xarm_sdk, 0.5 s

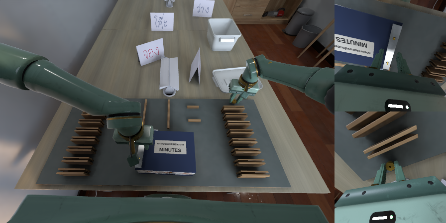R 594 -326 789, 1 0 -100, 16 99 0, 23. L 315 105 861, 1 -1 -100, 1 100 -1, 36. Base. Head 2 56. Camera 145 2 1342, 56 2 -83, 3 -100 0
right.set_servo_cartesian([593.6, -326.5, 789.2, 179.9, 0.4, 170.8])
right.set_gripper_position(179)
left.set_servo_cartesian([315.2, 104.8, 861.2, -179.2, 0.4, 179.2])
left.set_gripper_position(278)
base.move(0.0, 0.0, 0.0)
head.move(1.8, 56.1)

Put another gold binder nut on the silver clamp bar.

right.set_servo_cartesian([592.7, -326.7, 878.7, 179.9, 0.2, 176.3])
right.set_gripper_position(0)
left.set_servo_cartesian([356.2, 126.1, 869.6, -179.4, 0.3, 196.8])
base.move(0.0, 0.1, 0.0)
